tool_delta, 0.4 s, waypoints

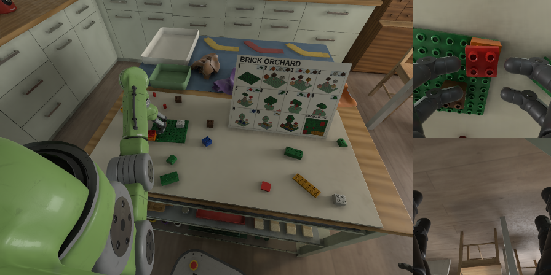R 593 687 -35, 20 98 -6, 28 0 96, 126, tips 18 -74 147, 18 74 147, -18 74 147, -18 -74 147. L -234 615 514, 0 100 0, -100 0 -4, 42, tips 19 29 130, 18 -29 130, -18 -29 131, -18 29 130. Base. Head 24 52. Camera 1511, 0 79 61, 100 0 0

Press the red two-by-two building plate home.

R500500500i500500500m500500500r500500500 L500500500500500500477t500491500i500509500m500513500r500487500 B500500500 E501500
